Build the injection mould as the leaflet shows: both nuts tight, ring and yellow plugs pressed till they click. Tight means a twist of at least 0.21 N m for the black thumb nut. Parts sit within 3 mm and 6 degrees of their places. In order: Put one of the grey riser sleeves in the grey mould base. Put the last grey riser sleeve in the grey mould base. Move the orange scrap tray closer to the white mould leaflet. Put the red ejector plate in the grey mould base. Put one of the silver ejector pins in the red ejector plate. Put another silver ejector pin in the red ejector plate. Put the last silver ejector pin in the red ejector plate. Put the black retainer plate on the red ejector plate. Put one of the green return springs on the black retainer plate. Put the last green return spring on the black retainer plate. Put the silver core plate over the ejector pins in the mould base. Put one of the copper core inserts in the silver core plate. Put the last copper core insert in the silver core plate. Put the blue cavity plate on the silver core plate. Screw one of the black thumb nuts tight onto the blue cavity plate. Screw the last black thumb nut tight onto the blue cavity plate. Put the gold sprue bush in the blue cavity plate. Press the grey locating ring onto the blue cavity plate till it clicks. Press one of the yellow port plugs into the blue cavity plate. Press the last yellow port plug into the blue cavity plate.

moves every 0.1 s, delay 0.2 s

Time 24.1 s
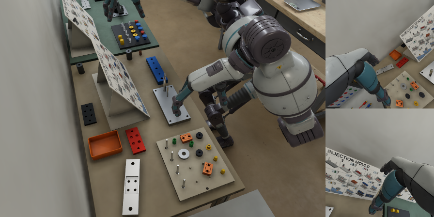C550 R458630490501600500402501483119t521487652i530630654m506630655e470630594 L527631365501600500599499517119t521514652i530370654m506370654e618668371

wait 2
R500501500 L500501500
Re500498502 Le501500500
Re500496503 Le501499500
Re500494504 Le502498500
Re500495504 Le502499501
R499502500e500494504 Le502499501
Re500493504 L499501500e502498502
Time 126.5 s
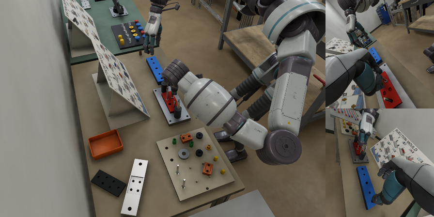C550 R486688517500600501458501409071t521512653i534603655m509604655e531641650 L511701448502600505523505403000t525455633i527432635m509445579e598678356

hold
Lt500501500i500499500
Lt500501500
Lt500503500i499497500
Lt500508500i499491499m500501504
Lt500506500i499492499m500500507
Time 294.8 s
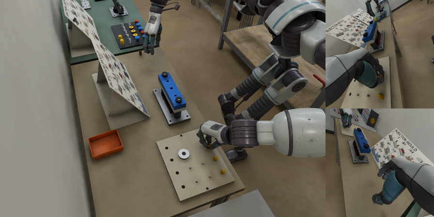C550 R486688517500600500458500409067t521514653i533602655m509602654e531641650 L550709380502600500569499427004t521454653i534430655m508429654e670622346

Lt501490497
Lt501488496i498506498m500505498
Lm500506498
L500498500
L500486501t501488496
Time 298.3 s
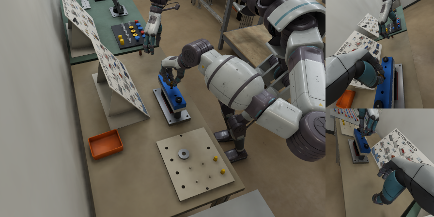C550 R487688518500600500458500409067t521514653i533602655m509602654e531642650 L510682442500600499577499436004t521454653i534430654m509429654e607641343

L501506501500500502500
L500508500t500493498
L500510500500500501500t500494498i499503499m500503499
L500510500t500495498
L500507500e500498501
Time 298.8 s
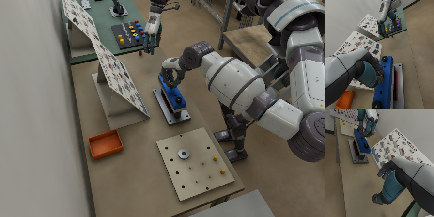C550 R487688518500600500458500409067t521514653i533602655m509602654e531642650 L511685442498600499577501436005t521455653i534430655m509429654e609642343

hold
L500501500t501493498m500504498
Lt501491497i499504498
Li499505498m499505497
Lt501493498i499503498m500504498
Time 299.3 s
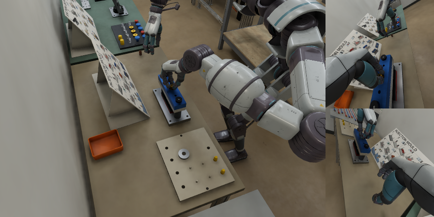C550 R487688518500600500458500409067t521514653i533602655m509602654e531642650 L511687442498600499577501436005t521455653i534430655m509429654e609642343

Lt500498500i500501500m500501500
L500500500t500501500i500499500m500499500
Lt500501500m500499500
L500501500t500501500i500499500m500499500
Lt500501500i500499500m500499500
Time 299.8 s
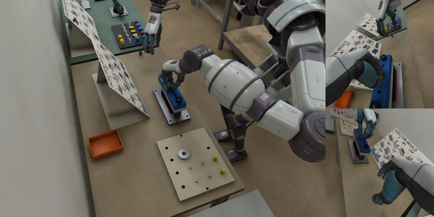C550 R487688517500600500458500409067t521514653i533602655m509602654e531641650 L511687442498600499577502436007t521456653i534429654m509428654e609642343

Lt500503500i500497500m500496500
Lt500507500i500491500m500492500
Li500490500m501491500
Li499494500m500493501
L500495500i499499500m500499501
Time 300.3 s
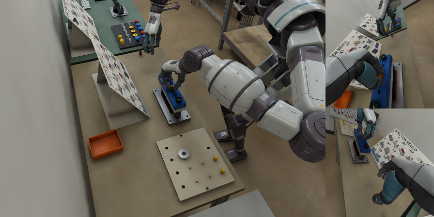C550 R487688518500600500458500409067t521514653i533602655m509602654e531641650 L511687442498600499577502436020t521462653i534421654m509421654e609642343

L500486500
L500482500m500503500
hold
L500497500
L500500500
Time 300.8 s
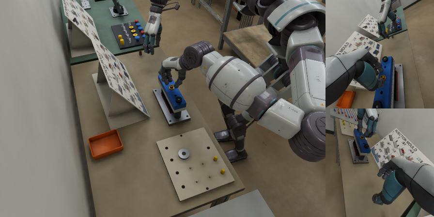C550 R487688518500600500458500409067t521514653i533602655m509602654e531641650 L511682442497600499577502436023t521463653i533420654m509421655e609641343

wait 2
Lt500504501i500494502m500503498
Lt499518503i497478504m498516485
Lt500533502i493463501m498525462
Lt501539500i494462498m499519452
Lt501535496i491471495m501508461
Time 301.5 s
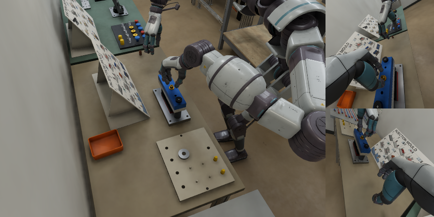C550 R487688518500600500458500409067t521514653i533602655m509602654e531641650 L511682442498600499577502436034t521473655i532407658m508431646e609641343

Lm501501479
Lm501502491
Lm501501493
L500500499500499500500t500499500i499502500m500500495
L502497491500497500500t500496501i499505501
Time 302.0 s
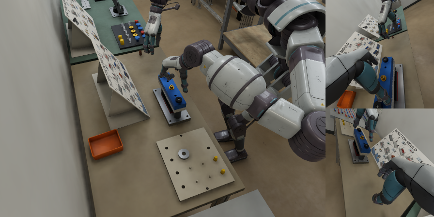C550 R487688518500600500458500409067t521514653i533602655m509602654e531641650 L511682442498600499577502436084t522513652i522373654m508446597e609641343

L504496479500493500500t500492501i500507501
L506502463500489500500t500490501i500506500
L507512453500486500500t500489500i500506498
L508519446500484500500t499489500
L508521446501483499500t500489500
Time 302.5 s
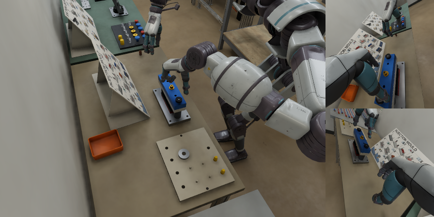C550 R486688518500600500458500409067t521514653i533602655m509602654e531642650 L512682432498600499584501445067t522504653i522387657m508446593e621638341

L508521446501483500500t500489500i500502499
L508520447500483500500t501490497i500506500
L508520446499484500500t501490490i500509496
L508520446500484500500t502490485i501511491
L509521446500483500500t500497494
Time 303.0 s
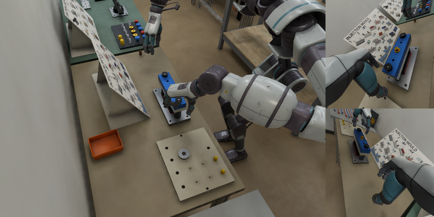C550 R487688518500600500458500409067t521514653i533602655m509602654e531642650 L517692405498600500596501472048t522487652i522393654m508446593e642633340

L508520446500483500500t500499496i501504492
L507519450500485500500t500498496i500503494
L507518455500486500500t499497495i501503494
L506518464499488500500t500498496
L504517472499491500500t500500499e506500501
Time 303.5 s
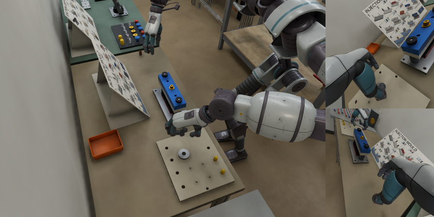C550 R487688517500600500458500409067t521514653i533602655m509602654e531642650 L521702379499600501600501499034t523479639i523404642m508446593e655628342

L502515483499495500500e503504499
L501513491
L500507497500499500500
hold
hold
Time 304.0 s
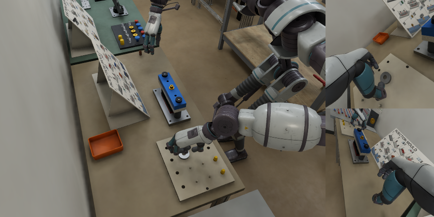C550 R486688517500600500458500409067t521514653i533602655m509602654e531641650 L522710369499600500599501510032t523478637i524406639m508446593e656628342

hold
hold
L499510505
L498519509499501501500
L499521508
L499515503t501498497i500501497
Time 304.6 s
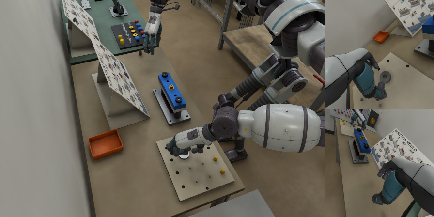C550 R487688518500600500458500409067t521514653i533602655m509602654e531641650 L522713370499600500599501510032t523479637i524406639m508446593e655629342

L500509501t501495496i501504496
L500505500
Li501504498
L500502500t500498499i500504499
Li500505500
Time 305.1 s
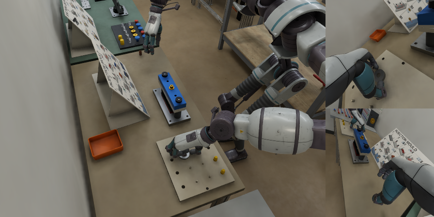C550 R487688517500600500458500409067t521514653i533602655m509602654e531641650 L522718371499600499600501510026t524474634i525409635m508446593e653630342

Lt500497500i500505500
Li500499500
Lt501493499i501506498m500500498
Lt501485495i502514494m501501496
Lt502480493i504520492
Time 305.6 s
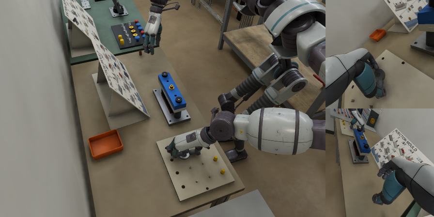C550 R487688518500600500458500409067t521514653i533602655m509602654e531641650 L522719371499600499600501510022t524472633i525413635m508446593e653630342

Li504520491m500500496
Lt502479493i504521491m500500496
Lm500500496
L500496500t501479492m500500496
L500489500m500500496
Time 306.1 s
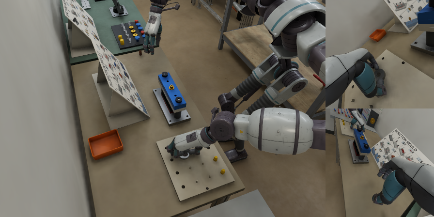C550 R487688517500600500458500409067t521514653i533602655m509602654e531641650 L522719371499600499600501510020t525470634i526413635m509446586e653630342

L500481500
L500478500i503522490m500500496
L500482500
L500490500
Lt500480492m500498498
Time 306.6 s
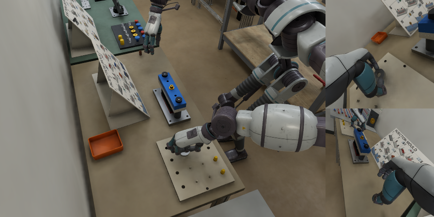C550 R487688518500600500458500409067t521514653i533602655m509602654e531641650 L522711371498600499600502510020t526470634i525413635m509446581e655628342

hold
hold
L500487500
L500473502
L499458509500502500500
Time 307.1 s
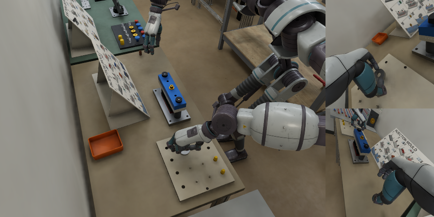C550 R486688517500600500458500409067t521514653i533602655m509602654e531642650 L522709371499600499600501510021t526470634i525413636m509444579e656628342

L497454518500504500500
L494461532500508500500
L492474544500512499500
L491484552500514499500
L490487554500514500500
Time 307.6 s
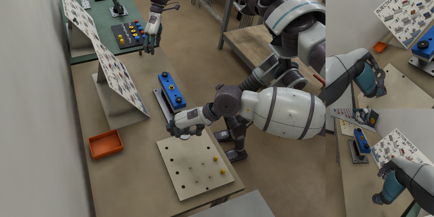C550 R487688518500600500458500409067t521514653i533602655m509602654e531641650 L520691383498600499600502500021t526470634i525413636m509444579e654628342

L491488555500515500500
L491488555500515500500
L491489555500515500500e459512499
L490489555501514500500e457509500
L490488554501514500500t499480492i504522490e455509502
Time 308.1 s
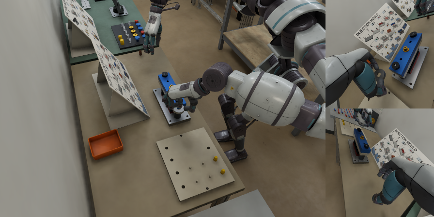C550 R487688517500600500458500409067t521514653i533602655m509602654e531641650 L515685410498600499597501474021t526470634i525413636m509444579e636634340

L491489554500514499500
L491490550500514500500
L492494545500512500500
L494503535501509500500
L497512525501506500500
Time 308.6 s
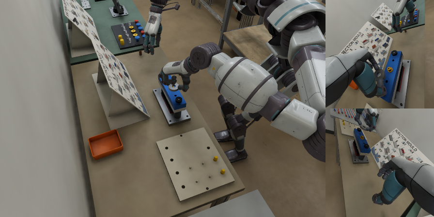C550 R486688518500600500458500409067t521514653i533602655m509602654e531641650 L510680435498600499588501453021t525470634i525413636m509444579e613640342

L498515512501504500500
L499512504
L500507501500500500500
hold
hold
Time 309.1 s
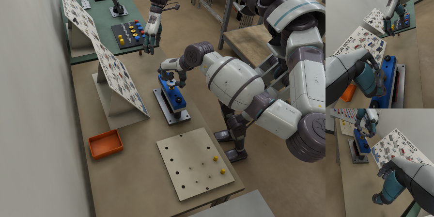C550 R487688517500600500458500409067t521514653i533602655m509602654e531641650 L509685442499600500585501447021t525470634i525413636m509444579e608643344

hold
hold
hold
L500504499
L500508499501500500500
L500511499
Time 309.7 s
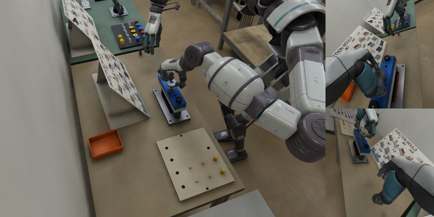C550 R487688517500600500458500409067t521514653i533602655m509602654e531641650 L509686442498600500585501447021t525470634i525413636m509444579e608643344

L500511500e503500499
L500510500
L500509500
L501508500t498480492i504522489
L500507500
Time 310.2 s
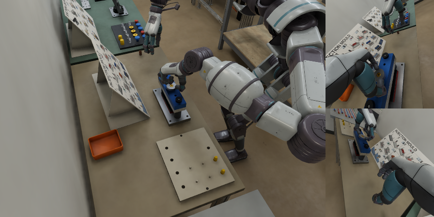C550 R487688518500600500458500409067t521514653i533602655m509602654e531641650 L509691442498600500585502447021t525470634i525413636m509444579e609644343

L500505500
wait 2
L500502499
L500500499
L500498499
L500497499
